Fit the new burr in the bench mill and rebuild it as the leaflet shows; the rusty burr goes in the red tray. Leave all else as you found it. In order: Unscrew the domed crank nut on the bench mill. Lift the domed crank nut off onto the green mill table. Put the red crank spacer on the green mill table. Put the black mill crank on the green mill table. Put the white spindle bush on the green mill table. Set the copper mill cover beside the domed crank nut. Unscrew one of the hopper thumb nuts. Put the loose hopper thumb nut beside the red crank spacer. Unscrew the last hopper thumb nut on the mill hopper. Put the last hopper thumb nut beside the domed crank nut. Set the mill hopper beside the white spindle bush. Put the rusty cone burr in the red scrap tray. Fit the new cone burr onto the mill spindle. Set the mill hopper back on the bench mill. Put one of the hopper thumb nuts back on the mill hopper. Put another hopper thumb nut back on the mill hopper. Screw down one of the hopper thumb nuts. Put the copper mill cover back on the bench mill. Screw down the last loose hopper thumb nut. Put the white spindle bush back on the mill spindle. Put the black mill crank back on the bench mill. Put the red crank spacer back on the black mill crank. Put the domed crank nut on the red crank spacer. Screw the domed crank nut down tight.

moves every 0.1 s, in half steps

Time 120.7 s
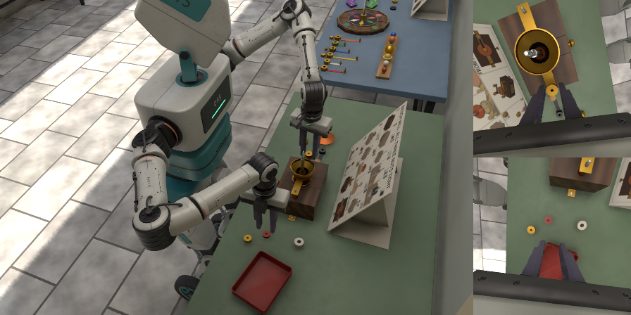C545 R504744417500600500593500463032e442677374 L545743490500600500416500555032e538645558

L500500500500594500500
L500500500500614500500e515528514
L500500500500618500500
L500500500500618500500e514526510
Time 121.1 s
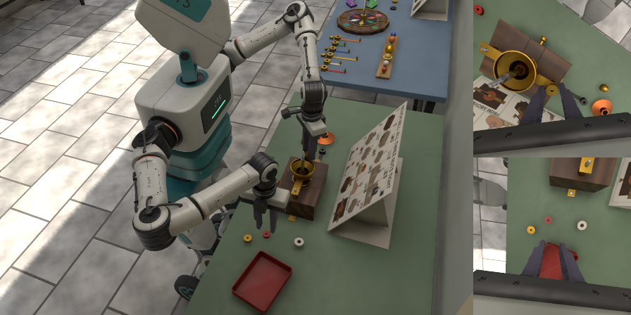C545 R504744417500600500593500463032e442677374 L545743490500600500481500598032e541651561

L500500500500618500500
L500500500500618500500e511522507
L500502500500618500500
L500500500500618500500e509524504
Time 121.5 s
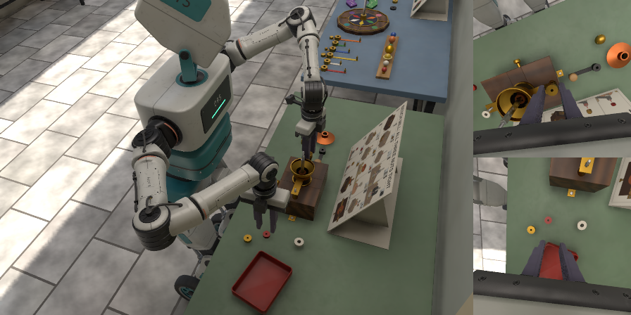C545 R504744417500600500593500463032e442677374 L545743490500600500565500576032e544656563

L502500500500618500500
L500500500500616500500e505516503
L500502500500616498500
L500500500500618498500
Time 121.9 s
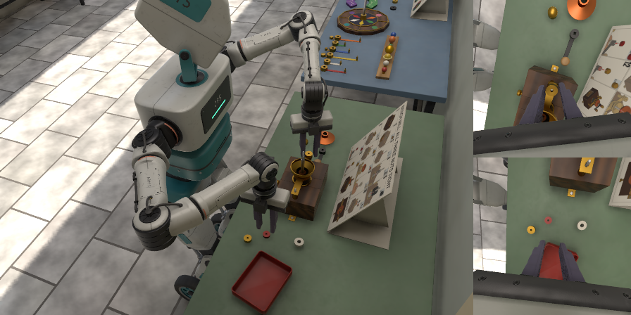C545 R504744417500600500593500463032e442677374 L545743490500600500600500498032e545660564

L500500502500618500500e506516501
L500500500500618500500
L500500500500618500500
L500502500500618500500e504516501
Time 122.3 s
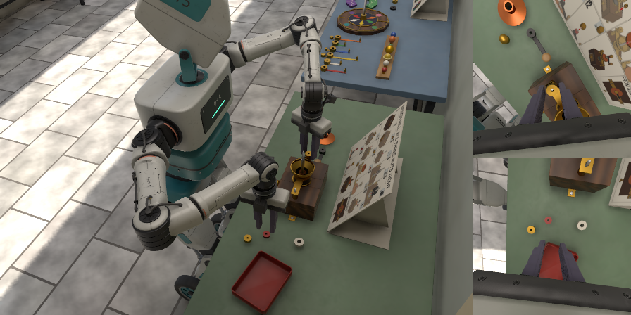C545 R504744417500600500593500463032e442677374 L545743490500600500560500420032e546665565

L500500500500618500500
L500498500500618500500e502510500
L500500500500618500500
L500502500500618500500e503512503
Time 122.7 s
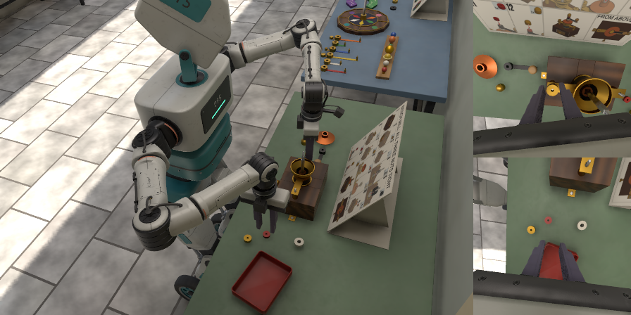C545 R504744417500600500593500463032e442677374 L545743490500600500475500403032e547668565

L500500500498618500500
L500500500498618500500
L500502500500610500481e502510500
L500500500500568500500
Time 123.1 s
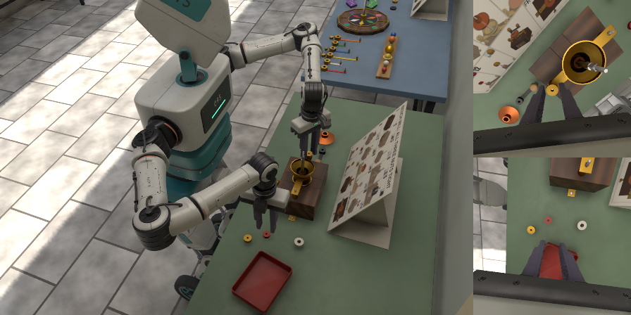C545 R504744417500600500593500463032e442677374 L545743490500600500410500457032e548670565

hold
L500500500500502500500
hold
hold
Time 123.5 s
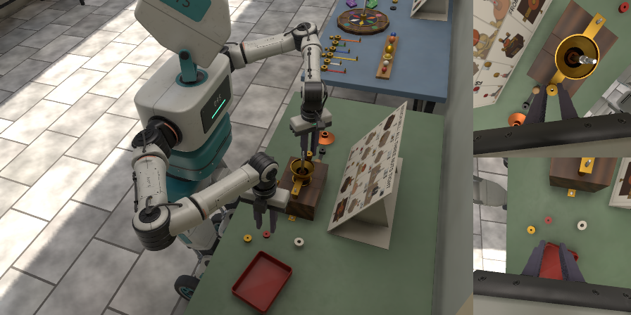C545 R504744417500600500593500463032e442677374 L545743490500600500406500466023e548670565

L500500500500492500500
L500500500500450500500
L500500500500406500500e498490500
L500500500500386500500
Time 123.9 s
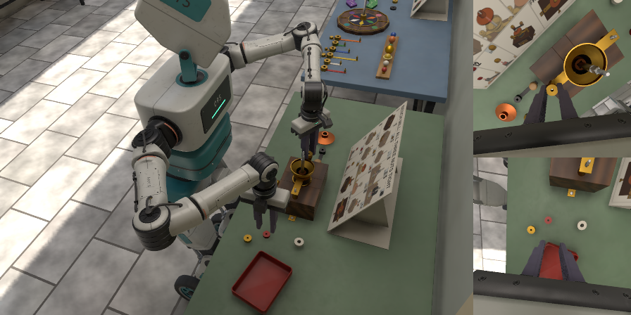C545 R504744417500600500593500463032e442677374 L545743490500600500425500434023e548670565

L502500500500382500500e497484497
L502500500500382500500
L502500500500382500500e497486497
L502500500500382500500
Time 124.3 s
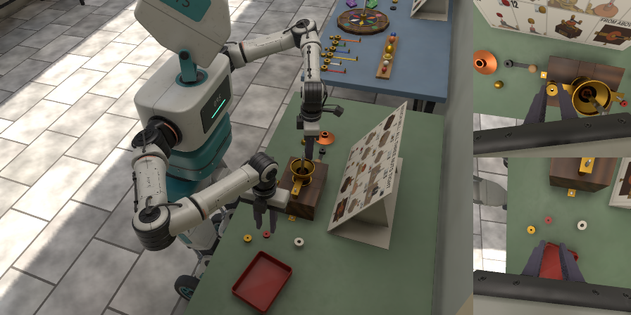C545 R504744417500600500593500463032e442677374 L545743490500600500504500400023e547666565

L502500500500382500500e495482497
L502500500500382500500
L502500500500382500500e496486499
L501500502500382500500e494480499
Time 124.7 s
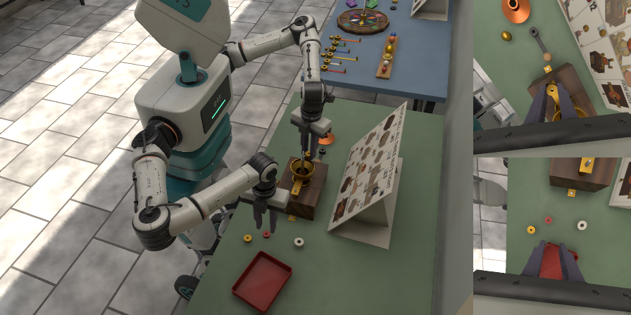C545 R504744417500600500593500463032e442677374 L545743490500600500580500441023e546663564

L501500502500382500500
L501500502500382500500e495484497
L500500502500382500500
L500500502500382500500e493478496
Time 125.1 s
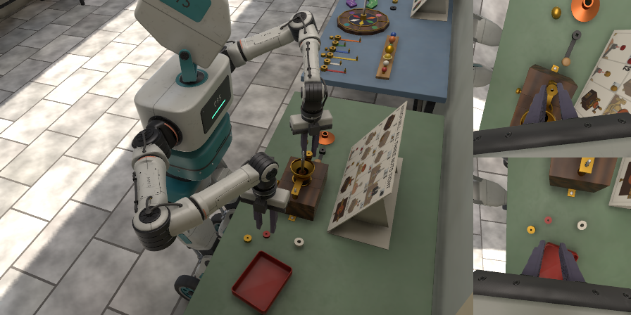C545 R504744417500600500593500463032e442677374 L545743490500600500597500526023e545659563

L500500502500382500500
L500500500500382500500e489474493
L500500500500382500500
L500500500500382500500
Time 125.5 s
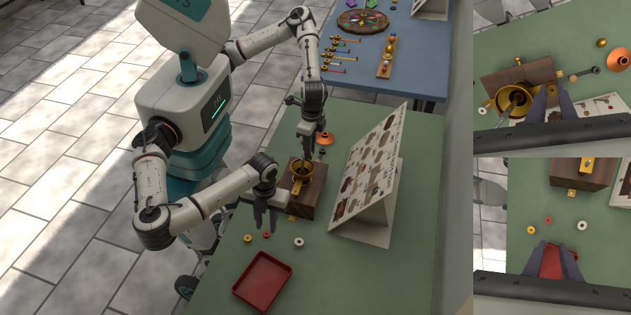C545 R504744417500600500593500463032e442677374 L545743490500600500540500592023e543654562

L500500500500382500500e487474493
L500498500500382500500
L500498500500382500500e486472490
L500498500500382500500
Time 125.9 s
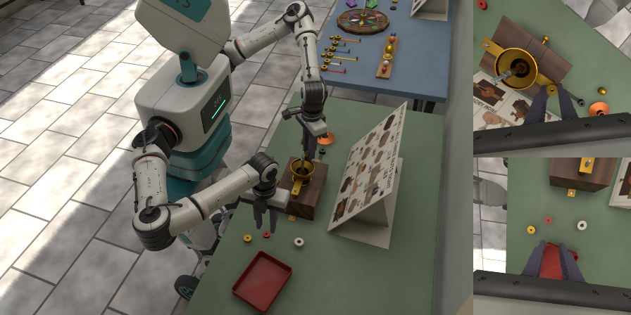C545 R504744417500600500593500463032e442677374 L545743490500600501453499588023e540649560

L500498500498392500500e484472490
L500496500498434500500
L500494500500476500500
L500496500
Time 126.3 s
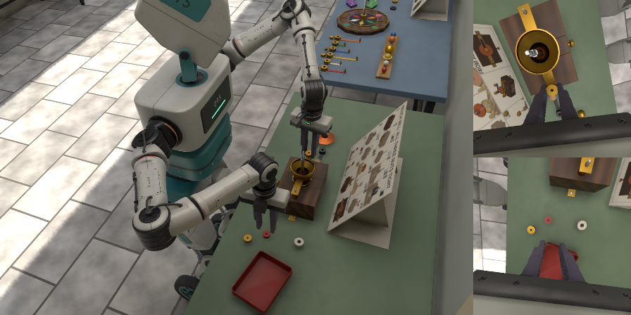C545 R504744417500600500593500463032e442677374 L545742490500600500415500553023e538644559

hold
hold
L500480502
L499462504500504500500
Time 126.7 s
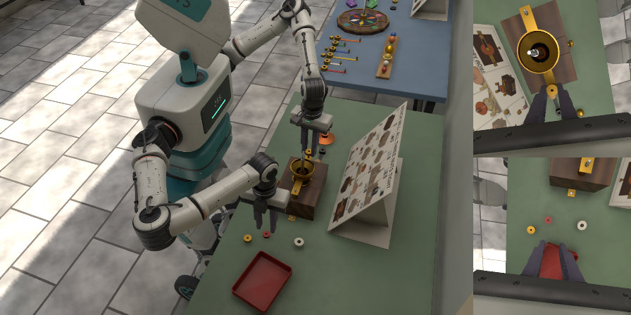C545 R504744417500600500593500463032e442677374 L545739490500600500415500553023e537644559

L500462510500524500500
R501498502500500500540 L498474518500548500500
R510490519500500500540 L497492528500568500500e504510534
R522480538500500500540 L498506534500584500500e508518537
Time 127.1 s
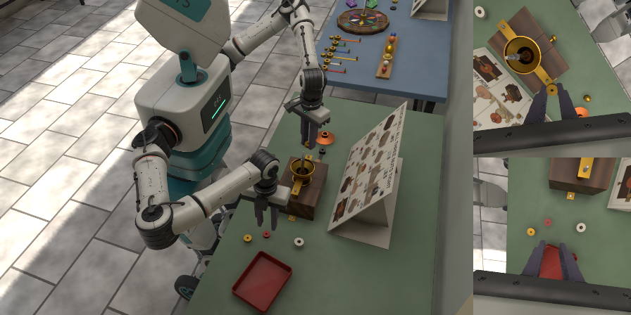C545 R506743420500600500593500463032e444676375 L544735495500600500444500583023e537644566

R536470558500500500540 L498514536500590500500e511526540
R546460575500500500540 L498518536502590500500e511528540
R550456584500500500540 L497522538502590500500e510528537
R550456586500500500524 L498522536500592500500e507528539
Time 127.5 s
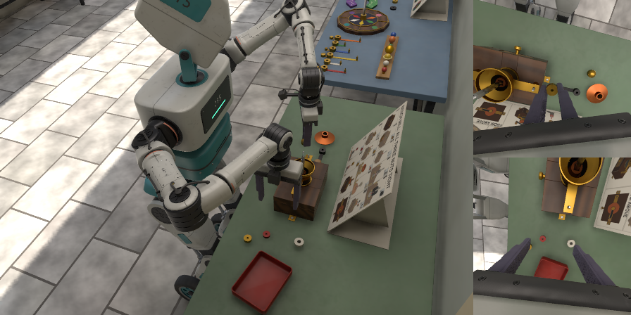C545 R516734436500600500593500463101e460670382 L544739503500600500509500600023e539650574

R550456584 L498526536500592500500e505530538
R550456584 L500530537502590500500e504528534
R550456584 L498532536502590500500e504530536
R550456584 L497534538500592500500e501532537
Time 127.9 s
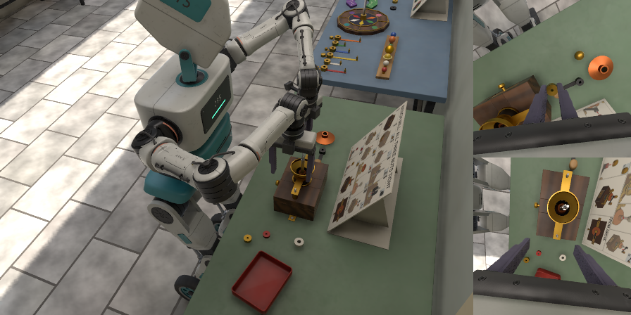C545 R527724454499600500593501463101e477664396 L543746511500600500571500570023e540657583

R551456582 L497536538500592500500e499530539
R547458579 L498536536500592500500e498528534
R537468560 L498536536500592498500e496528534
R523480540 L498536536500590498500e494528534
